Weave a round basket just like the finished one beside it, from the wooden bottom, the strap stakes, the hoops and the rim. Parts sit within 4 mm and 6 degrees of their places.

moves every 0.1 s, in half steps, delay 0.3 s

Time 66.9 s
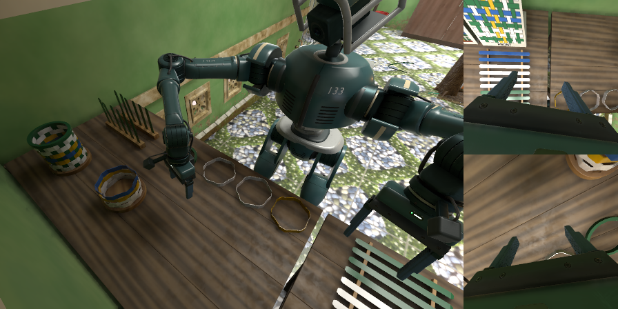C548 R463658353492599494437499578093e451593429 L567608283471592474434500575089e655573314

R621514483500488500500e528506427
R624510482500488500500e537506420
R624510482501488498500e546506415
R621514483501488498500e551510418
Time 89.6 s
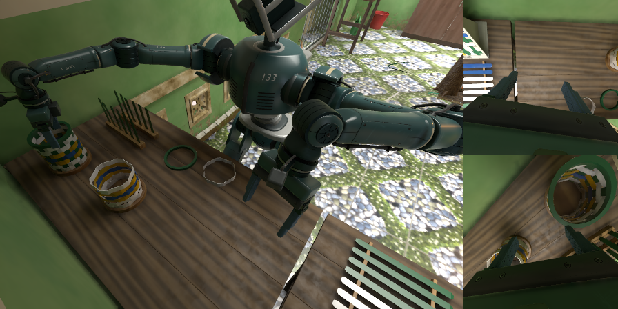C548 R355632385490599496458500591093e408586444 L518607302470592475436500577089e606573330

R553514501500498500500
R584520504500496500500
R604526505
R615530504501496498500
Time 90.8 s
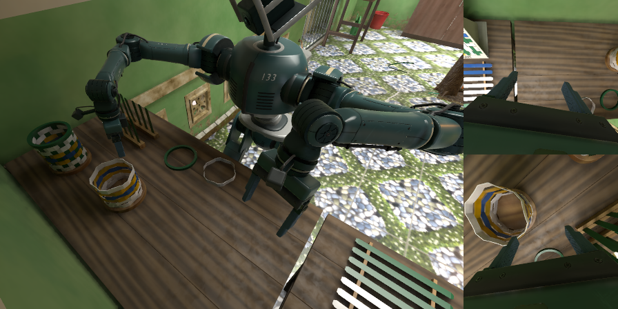C548 R405645387490599495452499588093e405590464 L518607302470592475436500577089e606573330

R619530501500496500500
R621530502500496500500
R621532502501496498500
R618530503499494497500e518502420
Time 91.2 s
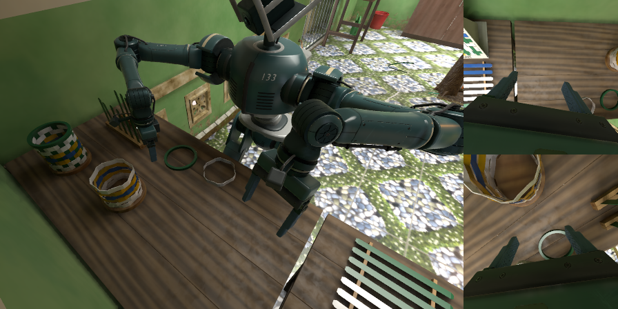C548 R430652387490599495450499586093e405590460 L518607302470592475436500577089e606573330

R616528502
R618528503501496498500
R616532502501496498500
R614534503500496500500
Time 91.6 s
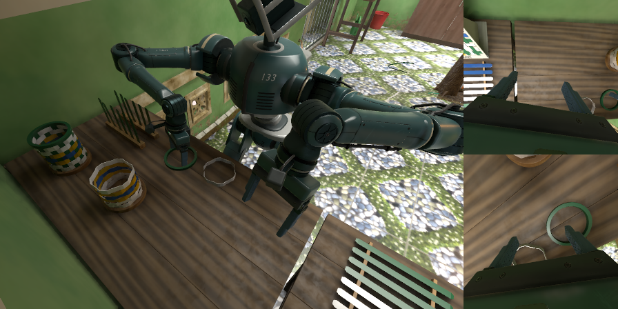C548 R456658388490599494447500584093e407591445 L518608302470592475436500577089e606573330

R605534503500496500500
R579536502
R544532501499498497500
R520520500
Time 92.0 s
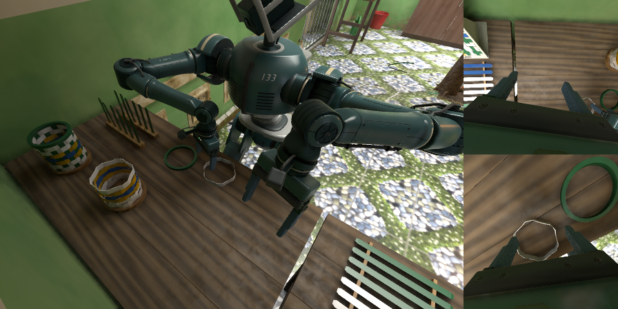C548 R480665389490599494444499583093e416595424 L518607302470592475436500577089e606573330

hold
hold
hold
hold
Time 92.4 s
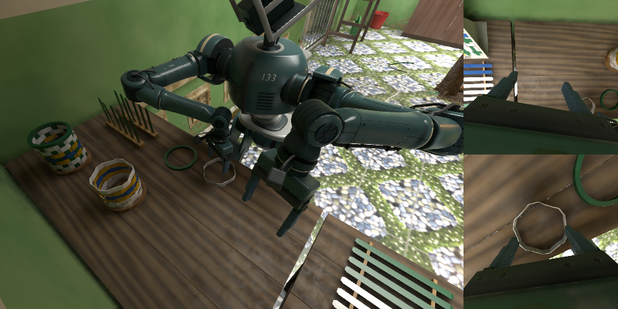C548 R489670389491599494443500582093e423600413 L517607302470592475436500577089e606573330

R502520501500498500500
R504540502e508518493
R504546502500498500500
R504540500
R504536500
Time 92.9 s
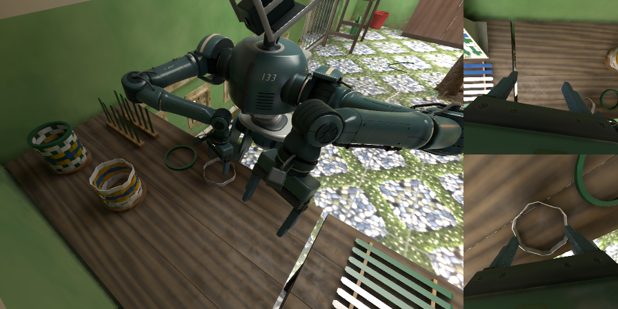C548 R489673389491599494443500582093e423601413 L518607302470592475436500577089e606573330

R503530499500500500514
R499518502
hold
R500500500
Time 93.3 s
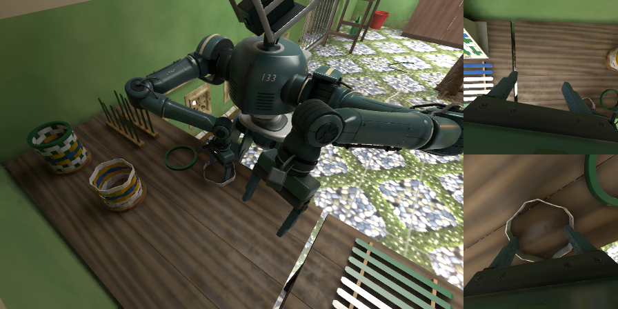C548 R490682389491599494442500582093e425606412 L518607302470592475436500577089e606573330

R500496500
R500476500
R500454500
R500446500
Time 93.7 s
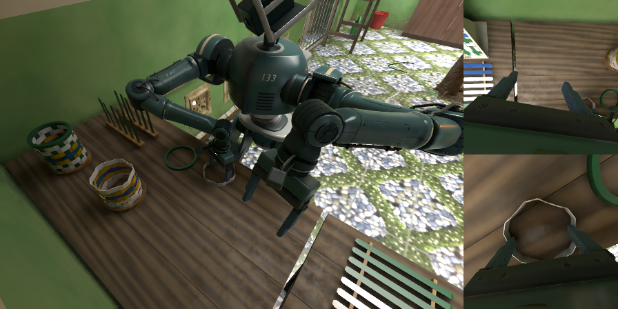C548 R490683389491599494442500582104e425607412 L518607302470592475436500577089e606573330

R500456500
R500474500
hold
R500498500
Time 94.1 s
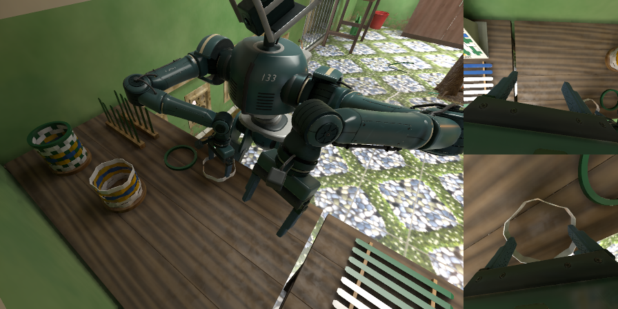C548 R490674389491599494442500582104e424603412 L518607302470592475436500577089e606573330

hold
R496496498
R479484492500496500500e487480514
R458466487500494500500e473464534
R431446478500490500500
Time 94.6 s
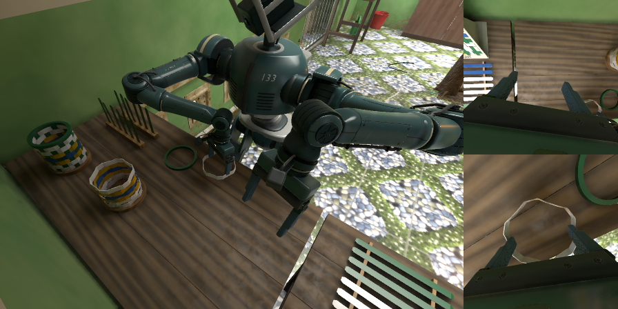C548 R490672389491599494442500582104e424601413 L518607302470592475436500577089e606573330

R413434474500488500500
R404428470500488500500
R402426469500488500500
R402428469500488500500
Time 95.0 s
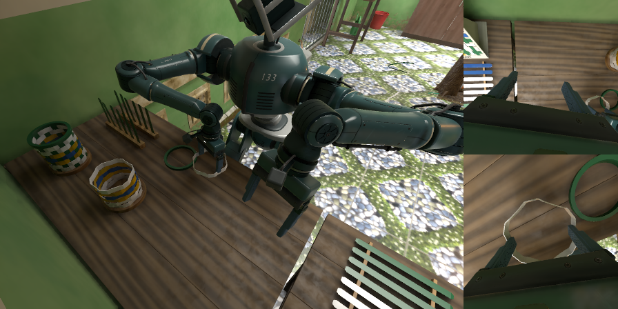C548 R479663385492599493438500578104e419595420 L518607302470592475436500577089e606573330

R401434466499488502500
R395448464501484503500
R389466463502482501500
R383484462500482500500
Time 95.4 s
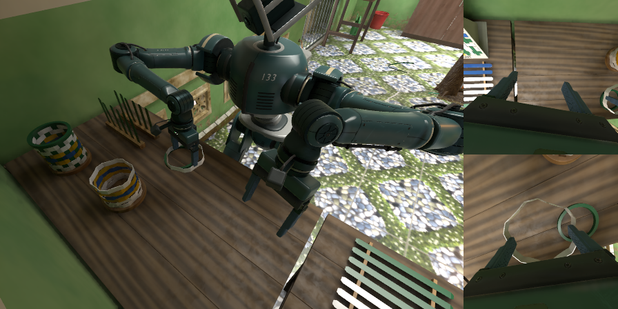C548 R458648379493599492431501572104e411587436 L518607302470592475436500577089e606573330

R377496461499486502500e493502523
R376500463499488502500
R380500463499488502500
R387508464499488502500
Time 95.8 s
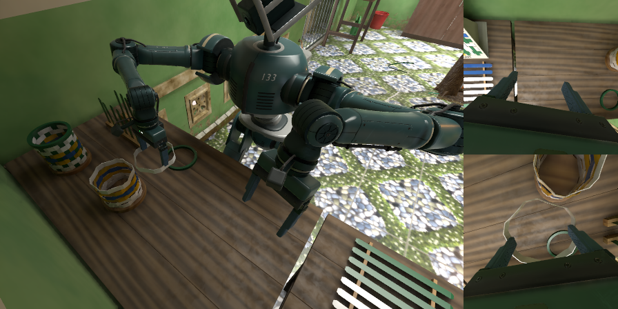C548 R434641371494599492423500563104e408586444 L518607302470592475436500577089e606573330

R400516468499488502500
R431526478499492502500
R464532487499496502500
R487524494
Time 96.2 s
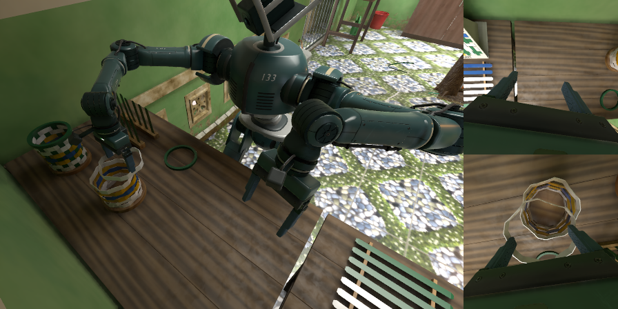C548 R409642363494599491418500557104e408588444 L518607302470592475436500577089e606573330

hold
R500500500
hold
R500502500
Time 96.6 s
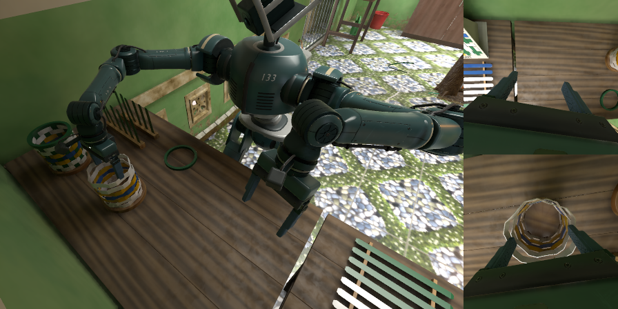C548 R402647361494599491416500554104e409591441 L518607302470592475436500577089e606573330

R498510499
R498516499
R498512499
hold
hold
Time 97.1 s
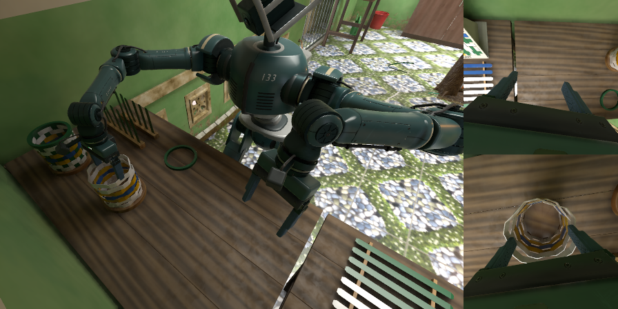C548 R402648361494599491416500554104e408591441 L518607302470592475436500577089e606573330

R500500500500500500490
hold
R500500500500500500493
hold
R500496500
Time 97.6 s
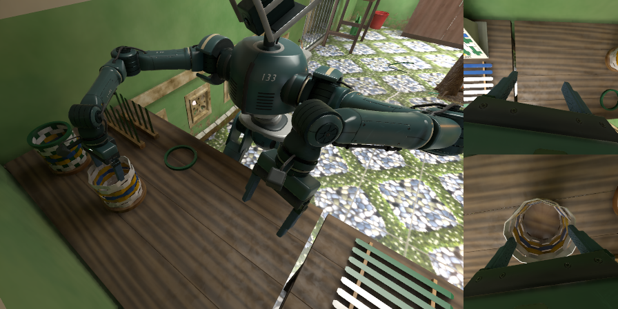C548 R402649361494599491416500554100e408592441 L518607302470592475436500577089e606573330

R500476500
R500454500
R501446498
R501454498
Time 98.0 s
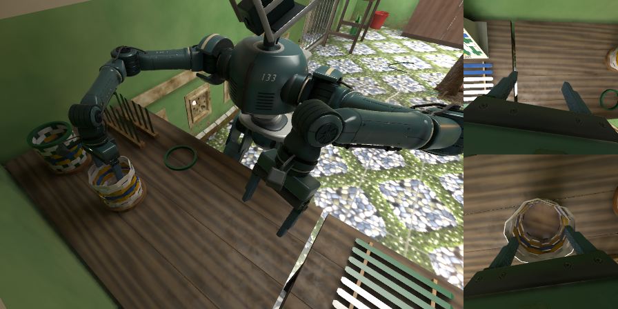C548 R402649361494599491416500554093e408592441 L518607302470592475436500577089e606573330

R500474500
R500490500
hold
hold
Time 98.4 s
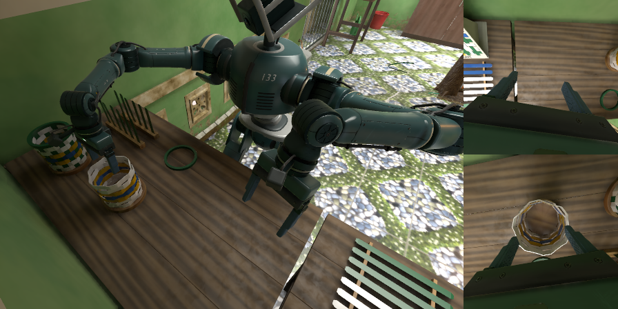C548 R402638361494599491416500554093e409588441 L518607302470592475436500577089e606573330

R489502523500490500496
R475502548502480501488
R460500576503468499500
R452498592503460499492
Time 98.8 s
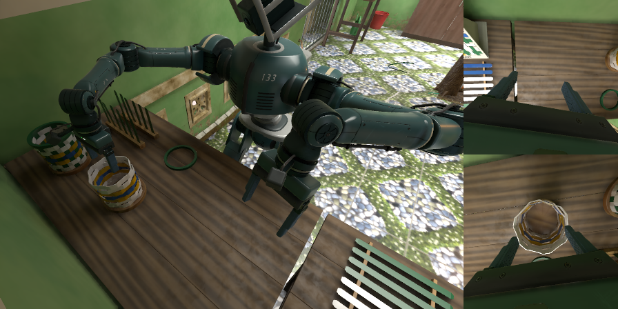C548 R402638361494599491416500554092e409588441 L518607302470592475436500577089e606573330

R446498605503454499500
R446498605504454497492e496502589
R445498607505452498500
R446498605504452500492
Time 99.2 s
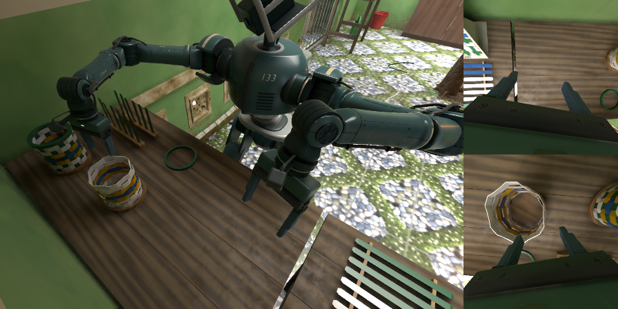C548 R393638378496600491405499531073e406589455 L518607302470592475436500577089e606573330

R444500604504452500500
R443500606504452500492
R443500606504454500500
R446500605504454502491
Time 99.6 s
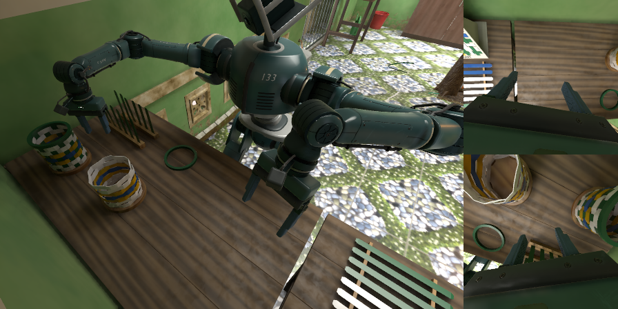C548 R381637401500600493400499496057e406591473 L518607302470592475436500577089e606573330

R445498607504452502500
R442498608504452502492
R442498608504452502500
R442500608504452502493
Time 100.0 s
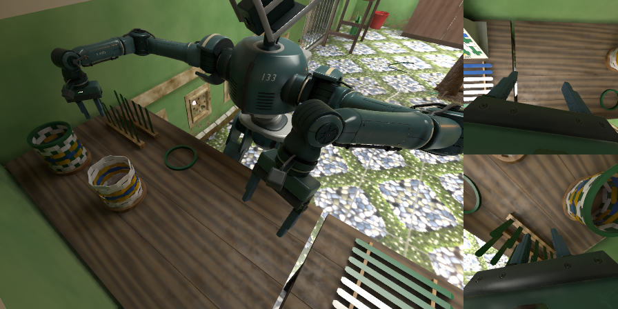C548 R369637423501600496407499462040e408593486 L518607302470592475436500577089e606573330

R447502603504456502500
R450506596503462504497
R463516569501470503500
R477522540502478501500
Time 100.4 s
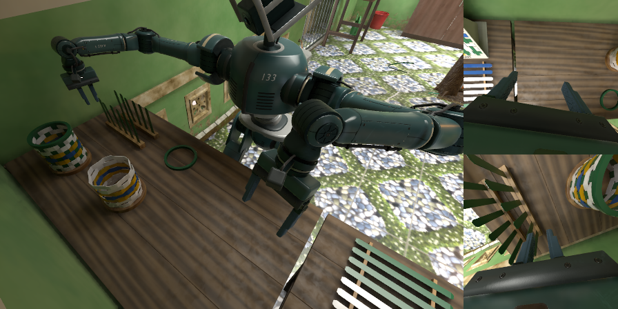C548 R357637446501600498426500433025e411595495 L518607302470592475436500577089e606573330

R490516517502488501500
R497506505
hold
hold
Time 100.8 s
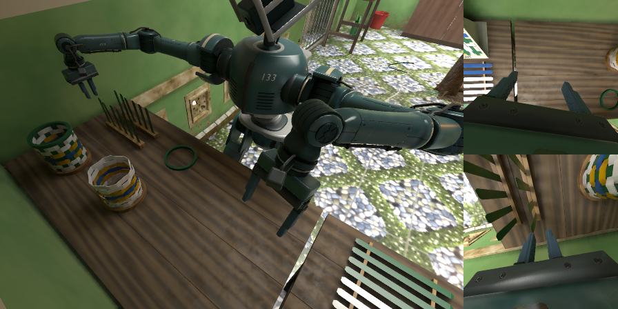C548 R350640459501600499440500420022e413596498 L518607302470592475436500577089e606573330

hold
B496500500
B493500500
B493500500
hold
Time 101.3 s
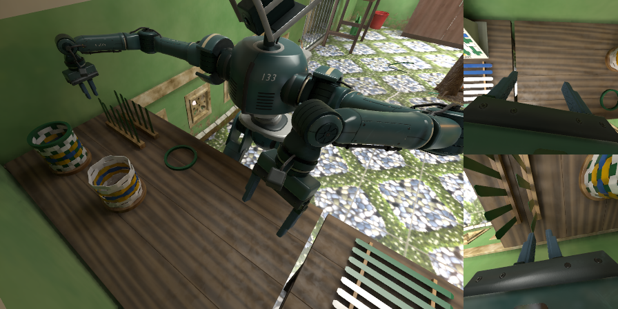C548 R350641460500600499441500419022e413596499 L518607302470592475436500577089e606573330

hold
hold
hold
R502502501
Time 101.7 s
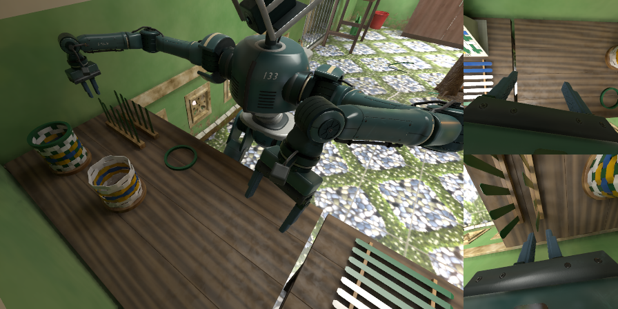C548 R351641461500600499441500419022e414596501 L519607304470592475436500577089e608573332

R508510497
R515518496
R512522497
R507522499
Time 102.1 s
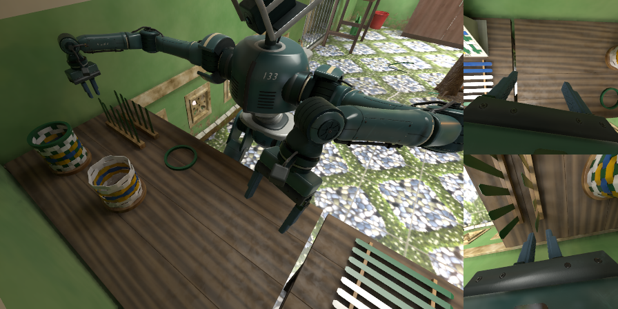C548 R351641461500600499441500419022e414596501 L519607304470592475436500577089e607573332

R503514499
hold
R500500500
R500500500500500500478
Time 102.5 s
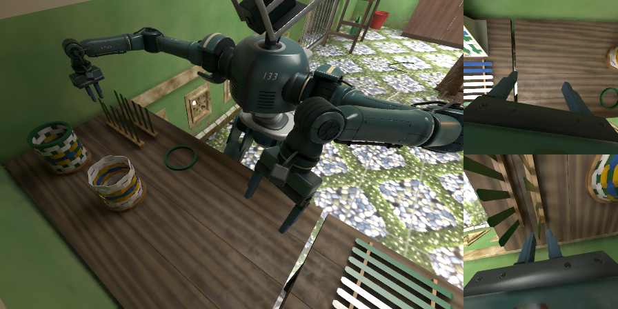C548 R354646461500600499441500419022e415597503 L519607304470592475436500577089e607573332

hold
hold
hold
hold
hold
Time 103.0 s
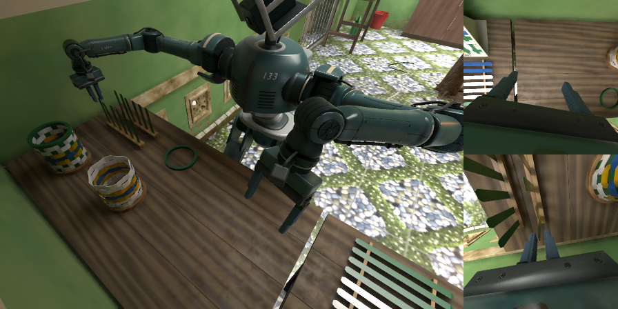C548 R354646461500600499441500419011e415597503 L519607304470592475436500577089e607573332

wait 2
R500496500 L500498500
R500488500e500488500 L500488500e500488500
R500476500e500474500 L500474500e500474500
R500464500e500462500 L500462500e500462500
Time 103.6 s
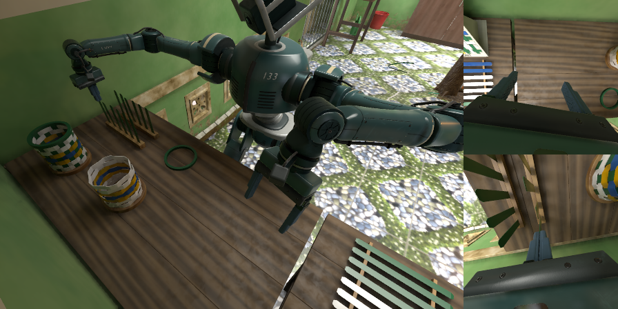C548 R354646461500600499441500419000e415597503 L519607304470592475436500577089e607573332

R500452500e500458500 L500454500e500456500
R500444500e498454499 L500444500e497452501
R500450500e500456500 L500448500e497454501
R500460500e500460500 L500460500e500460500
